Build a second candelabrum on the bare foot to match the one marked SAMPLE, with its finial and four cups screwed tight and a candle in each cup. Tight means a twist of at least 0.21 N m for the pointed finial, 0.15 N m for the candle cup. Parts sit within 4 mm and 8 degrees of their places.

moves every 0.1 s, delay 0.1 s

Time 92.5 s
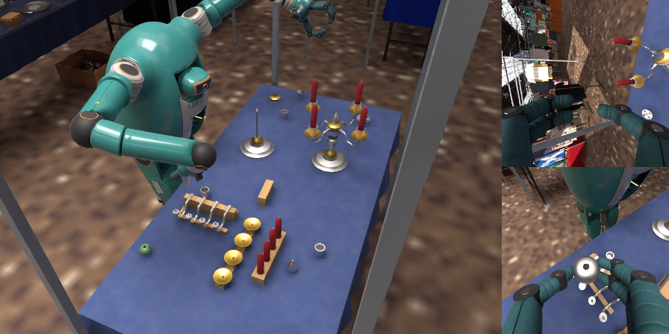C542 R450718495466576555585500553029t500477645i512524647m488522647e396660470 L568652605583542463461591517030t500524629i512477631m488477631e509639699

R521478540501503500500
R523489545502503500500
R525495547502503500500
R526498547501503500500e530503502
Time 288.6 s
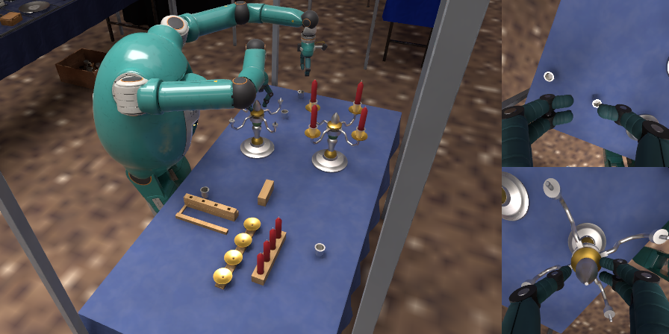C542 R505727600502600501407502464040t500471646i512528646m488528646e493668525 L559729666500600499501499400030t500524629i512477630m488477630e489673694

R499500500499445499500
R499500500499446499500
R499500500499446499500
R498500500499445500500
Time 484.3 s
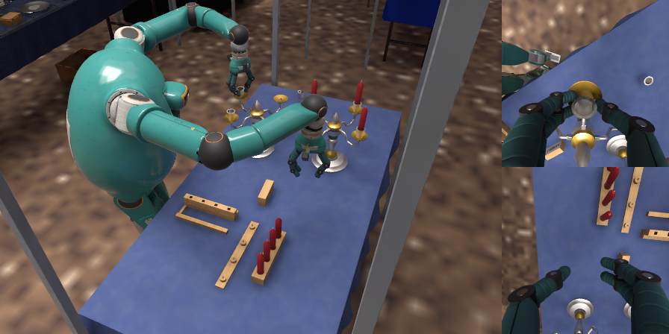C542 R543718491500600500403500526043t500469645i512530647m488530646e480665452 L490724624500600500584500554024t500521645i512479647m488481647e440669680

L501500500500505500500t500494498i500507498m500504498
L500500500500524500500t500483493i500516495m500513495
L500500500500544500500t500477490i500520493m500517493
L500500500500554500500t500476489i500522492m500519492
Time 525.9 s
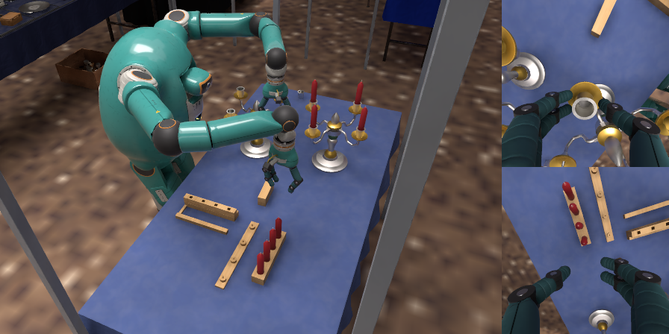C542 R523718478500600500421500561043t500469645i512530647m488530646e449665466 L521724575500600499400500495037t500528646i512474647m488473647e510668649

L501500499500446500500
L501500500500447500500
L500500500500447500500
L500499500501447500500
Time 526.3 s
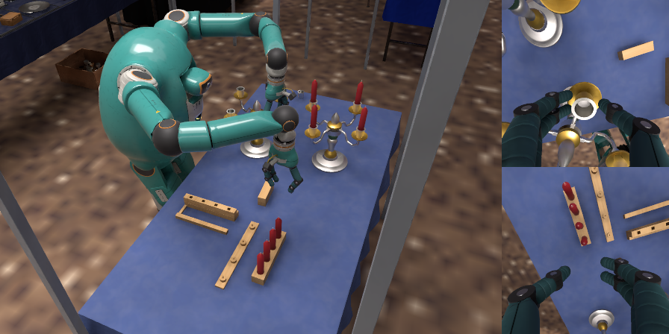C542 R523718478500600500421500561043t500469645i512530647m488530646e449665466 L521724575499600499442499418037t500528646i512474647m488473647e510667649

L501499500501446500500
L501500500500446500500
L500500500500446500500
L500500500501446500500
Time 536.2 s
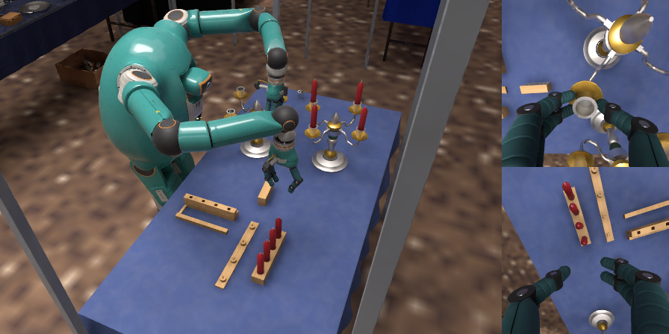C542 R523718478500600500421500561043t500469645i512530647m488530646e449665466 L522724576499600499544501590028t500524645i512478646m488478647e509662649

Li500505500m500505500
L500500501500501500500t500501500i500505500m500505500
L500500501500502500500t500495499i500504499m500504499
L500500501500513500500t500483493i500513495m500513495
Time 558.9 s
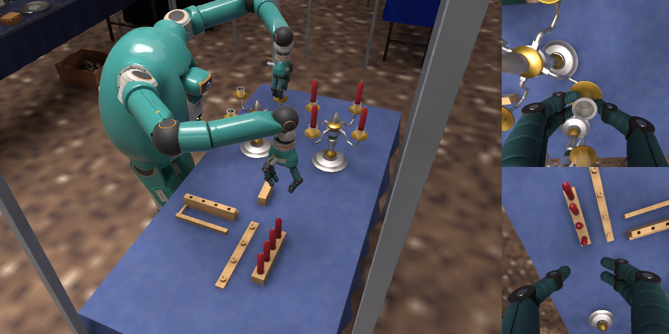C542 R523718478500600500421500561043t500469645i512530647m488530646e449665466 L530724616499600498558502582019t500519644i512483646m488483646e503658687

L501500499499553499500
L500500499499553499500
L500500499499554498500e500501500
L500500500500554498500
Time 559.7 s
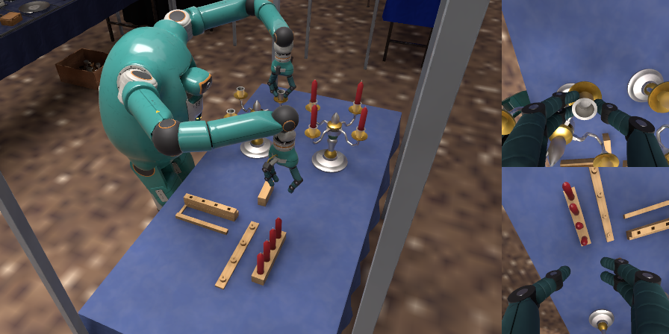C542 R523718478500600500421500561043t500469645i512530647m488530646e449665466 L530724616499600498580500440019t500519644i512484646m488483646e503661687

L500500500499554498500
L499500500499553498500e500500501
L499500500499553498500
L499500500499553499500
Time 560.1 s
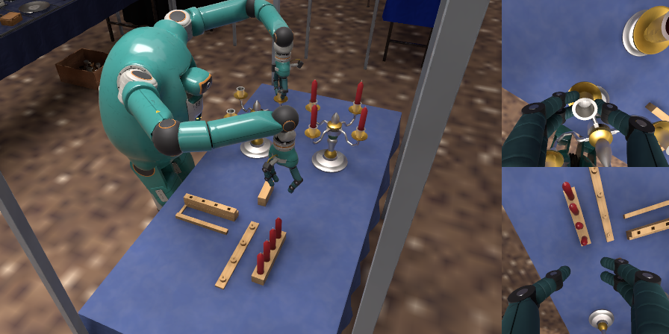C542 R523718478500600500421500561043t500469645i512530647m488530646e449665466 L529724615500600498513498401019t500519644i512484646m488483646e503662687

L500500500499553499500
L499500500499553499500
L499500500499554499500
L499500500499553499500
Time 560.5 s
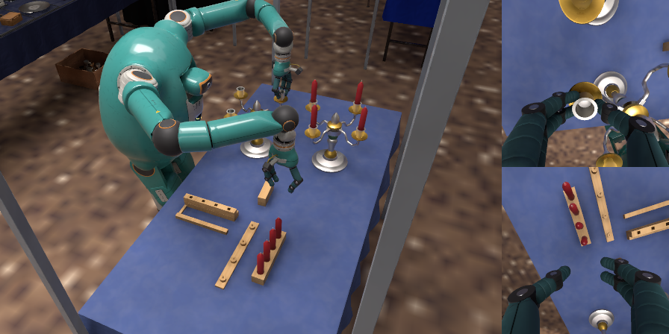C542 R523718478500600500421500561043t500469645i512530647m488530646e449665466 L529724616500600498438498422019t500519644i512484646m488483646e503664687

L499500500499553499500e499500501
L499500501499554499500
L499500501500554499500
L499500500500553499500
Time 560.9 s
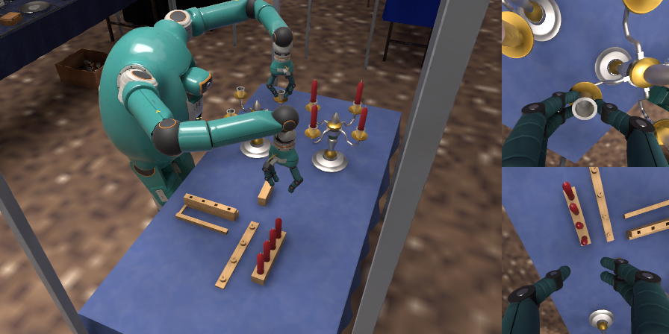C542 R523718478501600500421500561043t500469645i512530647m488530646e449664466 L529724616500600497400499490019t500519644i512483646m488483646e503665687

L500500501499553499500
L500500501499550499500
L500500501500532499500
hold
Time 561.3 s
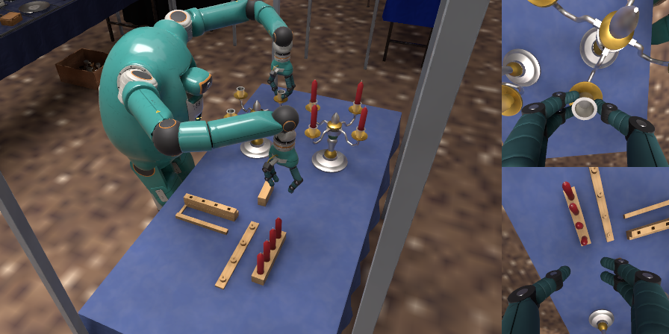C542 R523718478500600500421500561043t500469645i512530647m488530646e449665466 L529724616500600497422502563019t500519644i512483646m488483646e503666688

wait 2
Lt500485494i500513495m500512496
Lt500501500i500501500m500501500
Lt500501500i500499500m500499500
Lt500503500i500498500m500498500
Lt500503500i500497500m500497500
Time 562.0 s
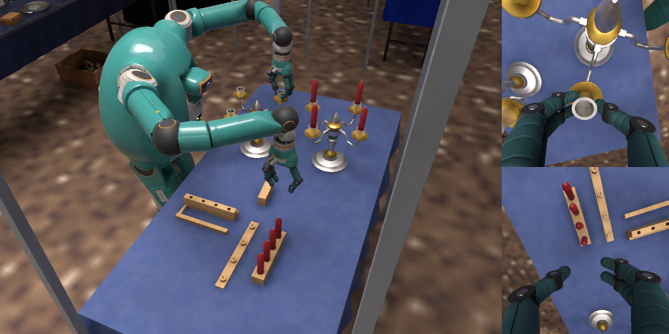C542 R523718478500600500421500561043t500469645i512530647m488530646e449665466 L529724616500600497429502570022t500521644i512482646m488482646e503666688

Lt500506500i500493500m500493500
Lt500505501i500492500m500492500
Lt500503501i500494500m500495500
Li500498500
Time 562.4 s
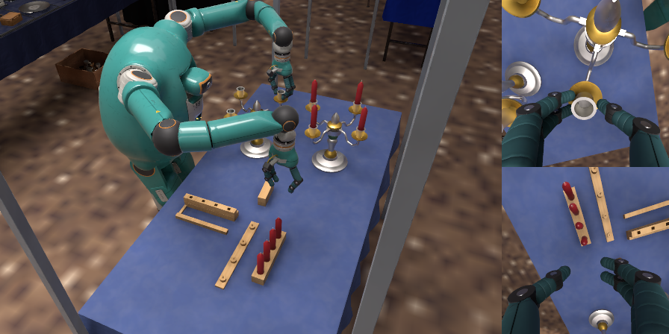C542 R523718478500600500421500561043t500469645i512530647m488530646e449665466 L529724617500600497429502570033t500526645i512476646m488476646e503666688

hold
L500500499501489501500
L500500499501467501500e501495498
L500500499500452501500
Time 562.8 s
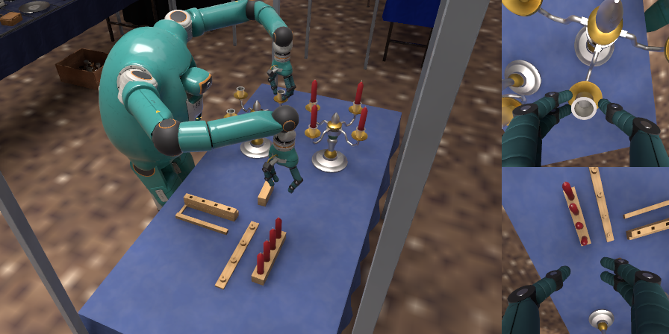C542 R523718478500600500421500561043t500469645i512530647m488530646e449665466 L529724617499600498424501565037t500527645i512473647m488474646e503666688

L500500500500447501500
L500500500500446501500
L500500499500446501500
L500500499500446501500
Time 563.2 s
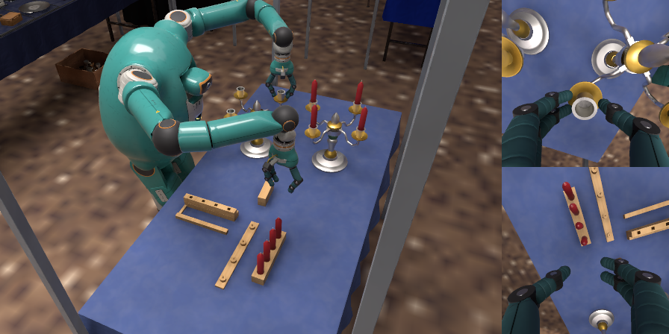C542 R523718478500600500421500561043t500469645i512530647m488530646e449665466 L529724616499600497400499496037t500527645i512474647m488474646e503665687

L500500499501446501500e500495499
L500500500501446502500
L501499500500446501500
L500500500500447501500
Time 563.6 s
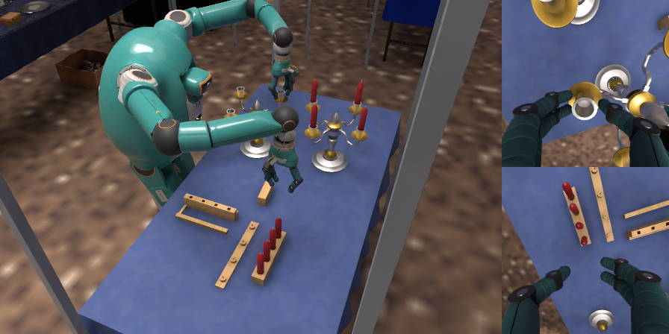C542 R523718478501600500421500561043t500469645i512530647m488530646e449665466 L529724616499600498434498425037t500527645i512474647m488474646e503663687

L500500500500447501500
L501500500500446501500
L501500500500446501500e499495499
L500500501500446502500
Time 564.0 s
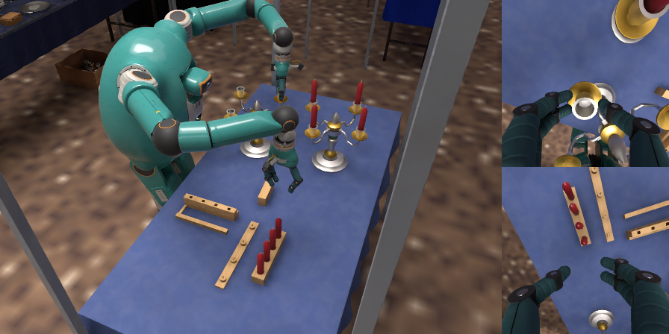C542 R523718478500600500421500561043t500469645i512530647m488530646e449665466 L529724615500600498508498400037t500527645i512474647m488474646e503663687

L500500501500447502500
L500501500501446501500
L501500500501446501500
L500500500500446501500
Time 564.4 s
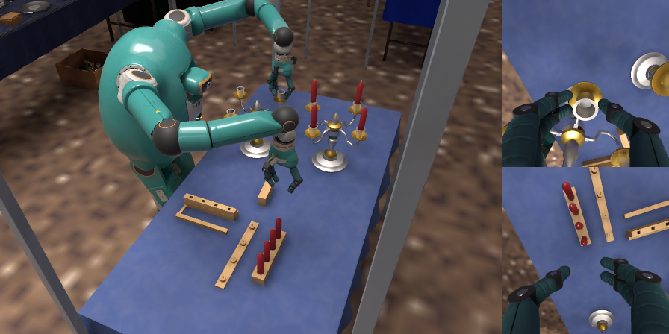C542 R523718478500600500421500561043t500469645i512530647m488530646e449665467 L530724616500600498578499437037t500527645i512474647m488474646e503661687

L500500501500447501500e500494500
L500499501500446501500
L500499500500446502500
L500499500500446502500
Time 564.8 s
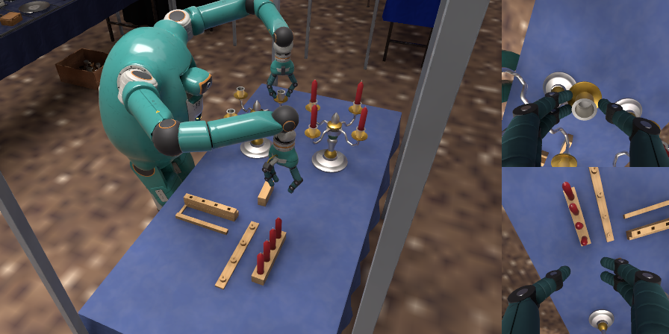C542 R523718478500600500421500561043t500469645i512530647m488530646e449665466 L530724616500600498599500512037t500527645i512474647m488474646e503660687

L500500500501446501500
L500500501501447501500
L499500500500446501500e499493500
L500500500500458501500t500495500i500505500m500505500
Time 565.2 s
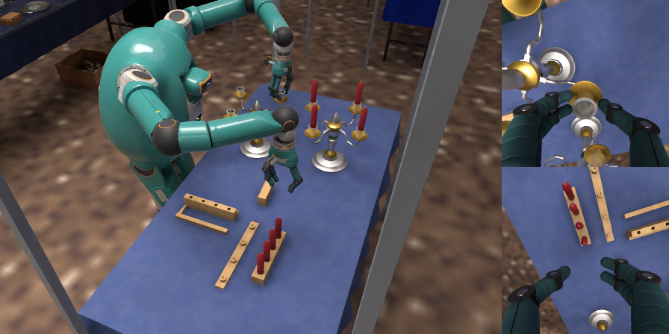C542 R523718478500600500421500561043t500469645i512530647m488530646e449665466 L530724616500600498560502580037t500527645i512474647m488474646e503659687

L500500500500481501500
Lt500495500i500505500
L500500500t500495500i500505500m500505500
L500500500500501500500t500495500i500505500m500505500
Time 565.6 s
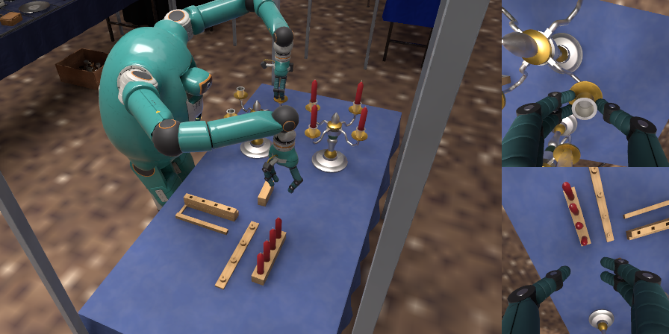C542 R523718478500600500421500561043t500469645i512530647m488530646e449665466 L530724616499600498526502596028t500523645i512478647m488478646e503657687

Lt500501500i500505500
L500500500500501500500t500499500i500501500m500501500
L500500500500502500500t500487495i500509497m500509497
L500500500500513499500t500474488i500517493m500517493
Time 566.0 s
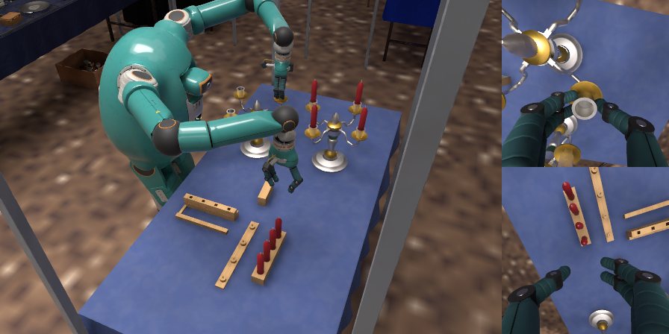C542 R523718478500600500421500561043t500469645i512530647m488530646e449665466 L530724616499600498527502596024t500522646i512481647m488481647e503657687

L500500500500534499500t500467482i500524489m500524489
L500500500499549499500t500469483
L500499499499554499500i500524490m500524490
L500499499500554499500t500470484
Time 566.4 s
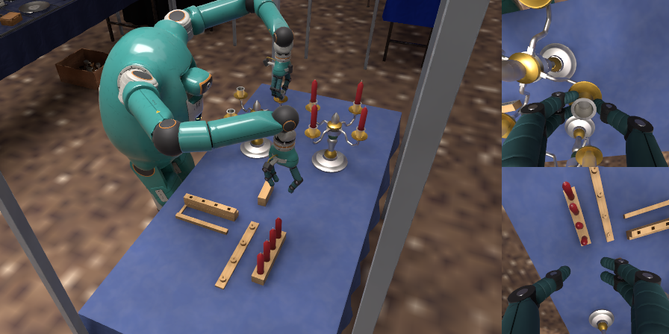C542 R523718478500600500421500561043t500469645i512530647m488530646e449665466 L530724617499600498566502575019t500518645i512482646m488482646e503658687

L499499499500555498500
L499499499500554498500
L499499500500554499500e500500499
L499499500500555499500
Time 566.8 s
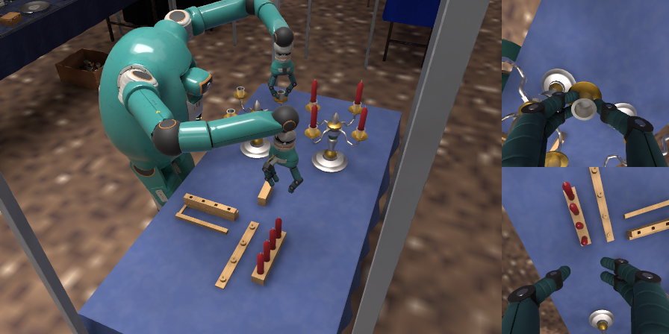C542 R523718478500600500421500561043t500469645i512530647m488530646e449665466 L530724616500600498600500504019t500518645i512483646m488482646e503661687

L499499500500555498500
L499499500499554498500
L499499500499554499500
L499499500500554499500
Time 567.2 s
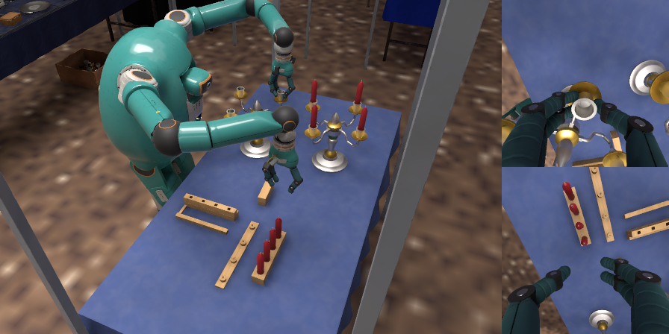C542 R523718478500600500421500561043t500469645i512530647m488530646e449665466 L530724615500600498571499430019t500519645i512483646m488483646e503662687

L499499500500555498500
L499499500499555498500e499500501
L499499501499554499500
L499499501499555499500
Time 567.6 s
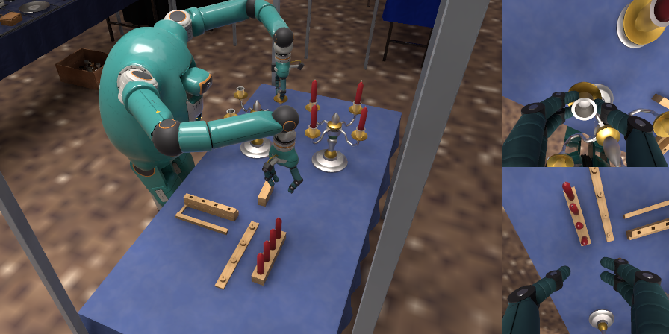C542 R523718478500600500421500561043t500469645i512530647m488530646e449665466 L529724615500600498498498400019t500519645i512483646m488483646e503663687

L500500501499555499500
L500500501499555499500
L500500500499554499500
L500500500499554499500
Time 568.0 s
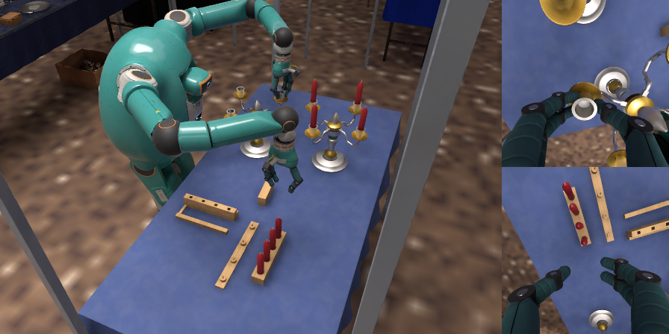C542 R523718478500600500421500561043t500469645i512530647m488530646e449664467 L529724616499600498426498433019t500519645i512483646m488483646e503664687

L500499500499555499500e500499501
L500499500499555499500
L500499500499555499500
L500499500500554499500
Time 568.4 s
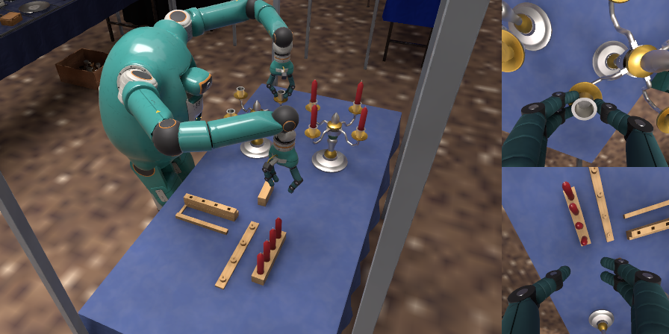C542 R523718478500600500421500561043t500469645i512530647m488530646e449665466 L529724616499600498400500509019t500519645i512483646m488483646e503665687

L500499500500554499500
L501499500500542499500
L500499500499521500500
hold
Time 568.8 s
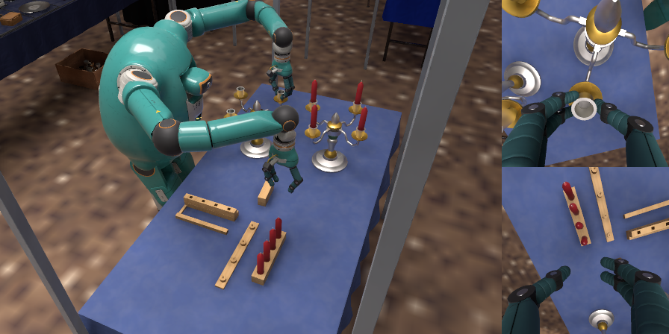C542 R523718478500600500421500561043t500469645i512530647m488530646e449665466 L529724617500600498433501574019t500519645i512483646m488483646e503666687

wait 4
L500498499
hold
hold
Lt500484494i500512496m500512496
Lt500499500i500501500m500501500
Lt500501500i500499500m500499500
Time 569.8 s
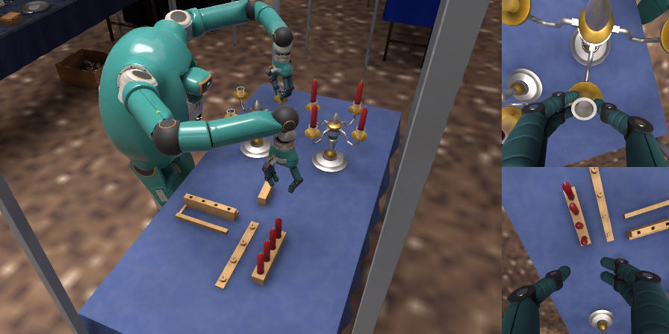C542 R523718478500600500421500561043t500469645i512530647m488530646e449665466 L529724617499600497436502577019t500519645i512483646m488482646e503666688

Lt500502500i500497500m500497500
Lt500503499i500496499m500496499
Lt500505500i500493500m500494500
Lt500506500m500494500
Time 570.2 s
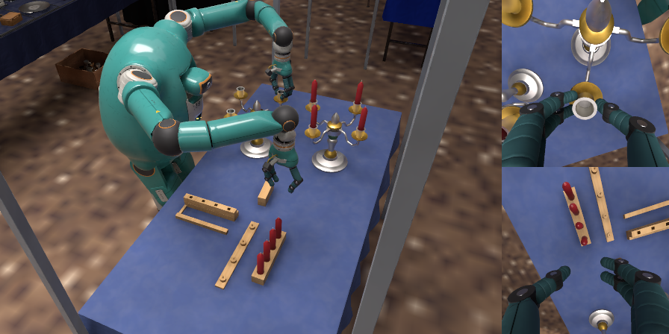C542 R523718478500600500421500561043t500469645i512530647m488530646e449665466 L529724616499600497436502577026t500523645i512480646m488479646e503666688

Lt500504500
hold
hold
L500500500501488500500i500499500
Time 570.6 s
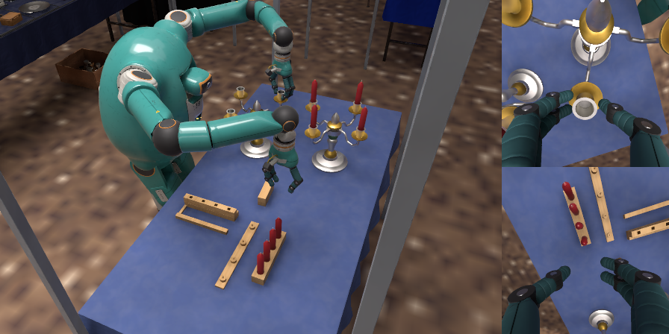C542 R523718478500600500421500561043t500469645i512530647m488530646e449665466 L529724616499600497436502577036t500528645i512475647m488474646e503666688

L500500500501466501500
L500500499500451501500e500495500
L500501500500446501500
L500500500500445501500
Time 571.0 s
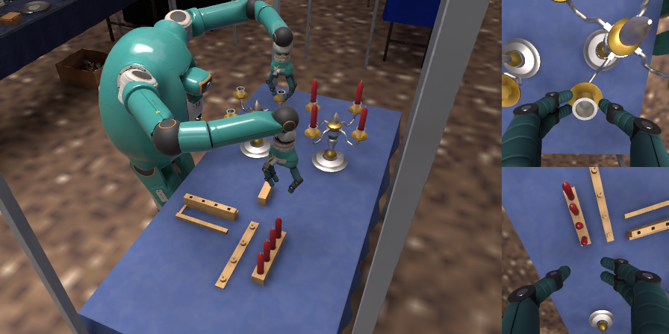C542 R523718478500600500421500561043t500469645i512530647m488530646e449665466 L529724616499600497406500534037t500528645i512474647m488474646e503665687

L500500499500445501500
L500500499501446501500
L501500500501445502500
L501500500500445501500e499495500
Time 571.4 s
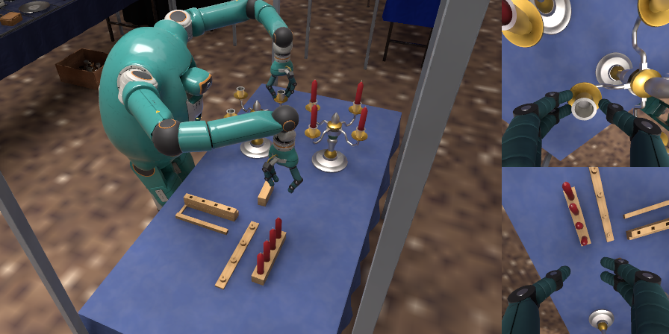C542 R523718478500600500421500561043t500469645i512530647m488530646e449665466 L529724616500600498411499454037t500528645i512474647m488474646e503665687

L500500500500445501500
L500499500500445501500
L500500500500445502500
L500500500500445501500
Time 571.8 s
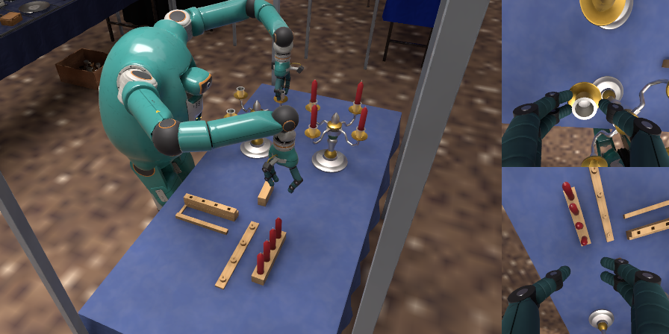C542 R523718478500600500421500561043t500469645i512530647m488530646e449665467 L529724615500600498473497404037t500528645i512474647m488474646e503663687

L500500500501446501500
L500500500501446501500e500494499
L501500500500445501500
L501499500500445501500
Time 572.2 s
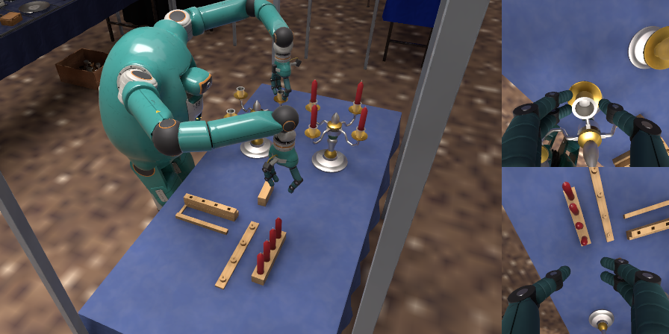C542 R523718478500600500421500561043t500469645i512530647m488530646e449665466 L530724615500600498552498415037t500528645i512474647m488474646e503662687

L500500501500445502500
L500500501500446502500
L500500500501445501500
L500500500501445501500
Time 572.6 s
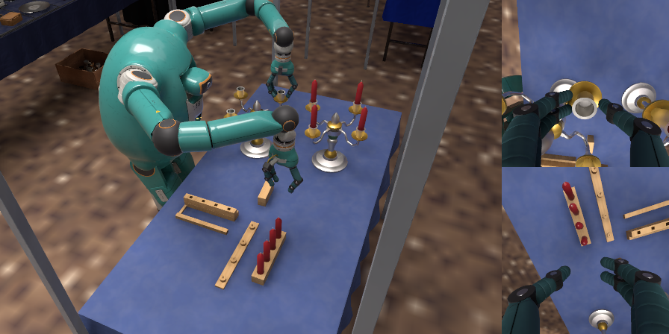C542 R523718478500600500421500561043t500469645i512530647m488530646e449665466 L530724616499600498598500480037t500528645i512474647m488474646e503661687

L499500500500445501500e499494500
L500500500500445501500
L500500500500446501500
L500500501500446502500
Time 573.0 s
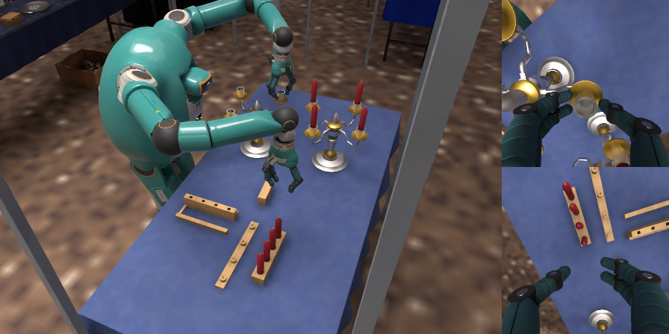C542 R523718478501600500421500561043t500469645i512530647m488530646e449664466 L530724616500600498581501559037t500528645i512474647m488474646e503659687

L500500501500445502500
L500500500500457501500t500496500i500505500m500504500
L499500500500480500500
Lt500496500i500505500m500504500
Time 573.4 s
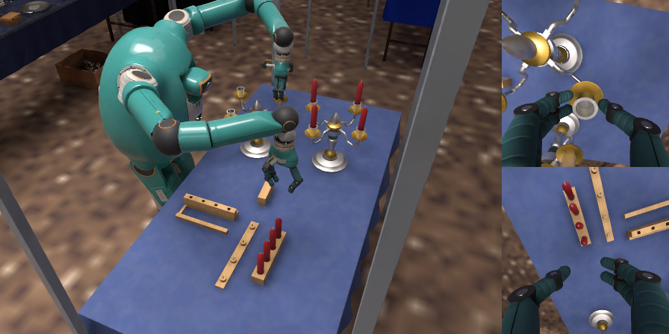C542 R523718478500600500421500561043t500469645i512530647m488530646e449665466 L530724616499600497527503596034t500526645i512476647m488475646e503658687

Lt500496500i500505500m500504500
L500500500500502500500t500496500i500505500m500504500
Lt500496500i500505500m500504500
Lt500501500i500505500m500504500
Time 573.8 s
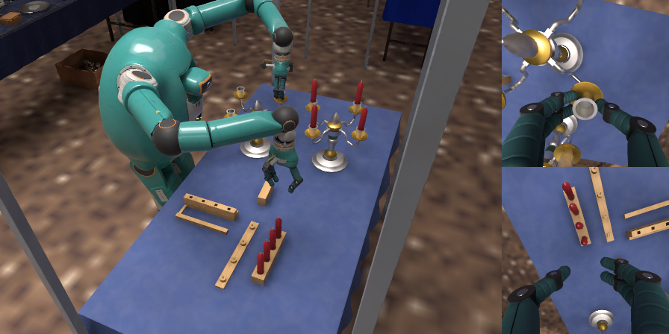C542 R523718478500600500421500561043t500469645i512530647m488530646e449665466 L529724616500600498527502596025t500522645i512481647m488480646e503658687

L500500499500501500500i500501500m500504500
L500500499500513500500t500494498i500504498m500503499
L500500500500534499500t500480493i500513495m500511496e500499499
L501500500500549499500t500469486i500521491m500519492
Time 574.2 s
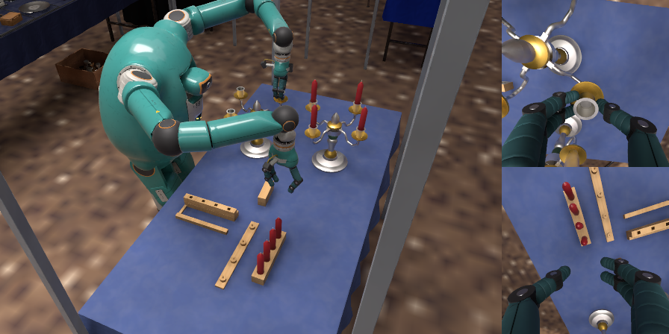C542 R523718478500600500421500561043t500469645i512530647m488530646e449665466 L529724616499600498540502591022t500522645i512483646m488482646e503658687

L501499500500554499500t500468483i500524489m500522490
L500499499500555499500m500523490
L500499499500555499500t500470484i500525489
L500499499499554499500
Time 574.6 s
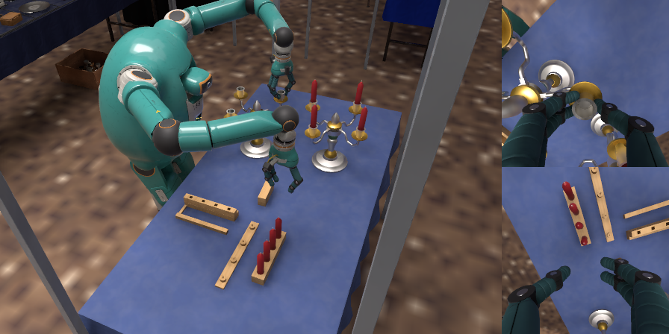C542 R523718478500600500421500561043t500469645i512530647m488530646e449665467 L530724616499600498590502544019t500519645i512484646m488483646e503659687

L499499499499555498500
L499499499499554498500e500500500
L499499498500554499500
L499499499500555499500
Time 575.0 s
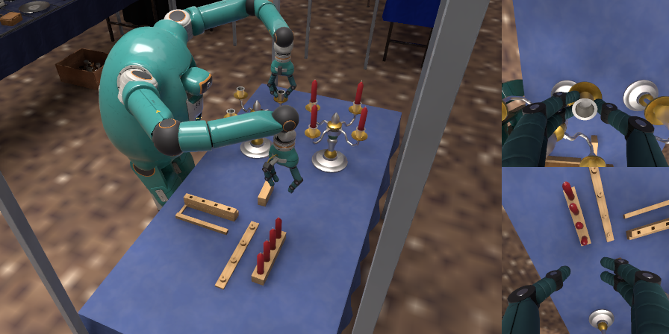C542 R523718478500600500421500561043t500469645i512530647m488530646e449664466 L530724616499600498590500456019t500519645i512484646m488483646e503661687

L499499499499555498500
L499499499499554498500
L499499499499554499500
L499499499499555499500
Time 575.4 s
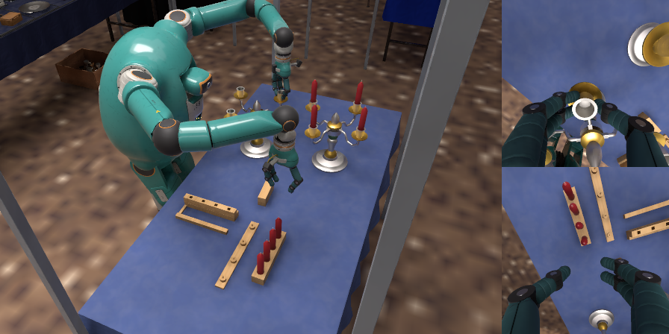C542 R523718478500600500421500561043t500469645i512530647m488530646e449664466 L530724616499600498529499404019t500519645i512484646m488483646e503662687

L499499499499555499500e500500501
L499499499499554498500
L499499499499554499500
L499499500499554499500
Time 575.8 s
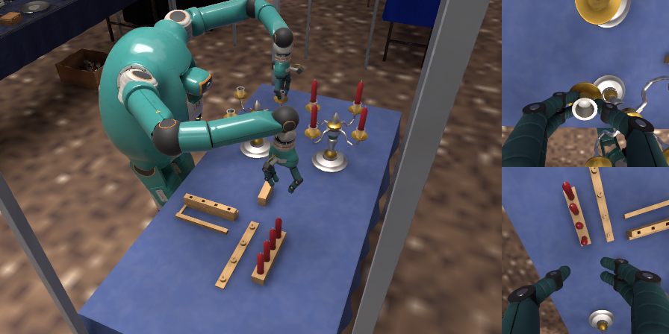C542 R523718478500600500421500561043t500469645i512530647m488530646e449665466 L529724616500600498450499413019t500519645i512484646m488483646e503663687

L499499500499555499500
L499499500499555499500
L499499500499555500500
L500499500499555500500e499500501
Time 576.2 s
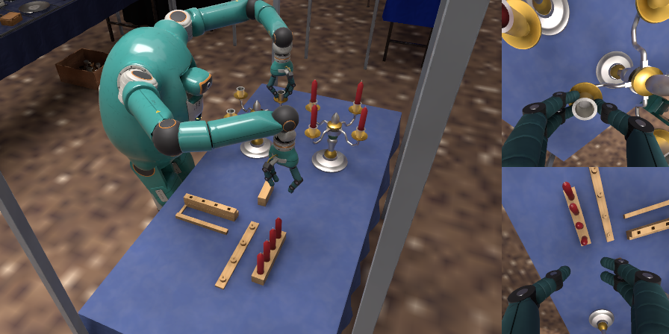C542 R523718478500600500421500561043t500469645i512530647m488530646e449665466 L529724616500600498403500478019t500519645i512484646m488483646e503665687

L500499500499554499500
L500499500500554499500
L500499500500554499500
L500499500500542500500
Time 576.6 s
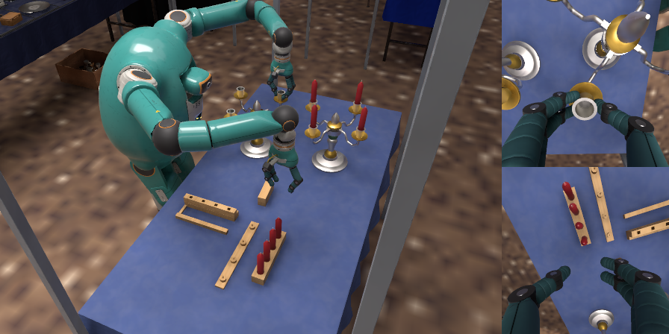C542 R523718478500600500421500561043t500469645i512530647m488530646e449664467 L529724616500600498417501556019t500519645i512484646m488483646e503666687

L500499500500521500500
hold
hold
Lt500477489i500519492m500518492
